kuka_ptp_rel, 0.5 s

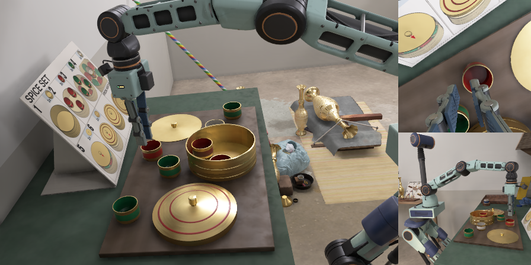R joints 8 60 -28 41 24 83 -4, 673 -203 96, 0 0 -100, -37 -93 0, 21. Torso joints 259. Camera 529 645 567, 0 -87 -50, -99 7 -12

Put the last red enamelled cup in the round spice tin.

PTP_REL {A1 -0.51, A2 1.05, A3 0.87, A4 4.34, A5 0.35, A6 -5.37, A7 -0.84}
GRIP(0.0)
